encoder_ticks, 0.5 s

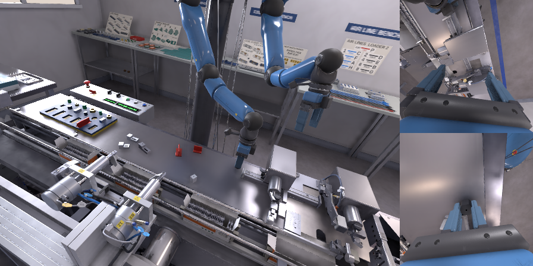R joints -23 33 50 0 -83 -34, 579 -7 927, 0 0 -100, -84 54 0, 25. L joints -5 39 87 0 -113 28, 661 161 1185, 21 -2 -98, -38 92 -10, 94. Torso joints 845. Base. Camera 1152 -386 1523, -78 24 -58, 20 97 12
1789,2425,2615,2046,1105,1658,25,1986,2490,3033,2046,759,2372,94,845,0,0,2048

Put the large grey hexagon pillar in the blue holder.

1789,2407,2728,2046,1010,1657,0,1987,2490,3032,2047,760,2372,94,845,0,0,2048
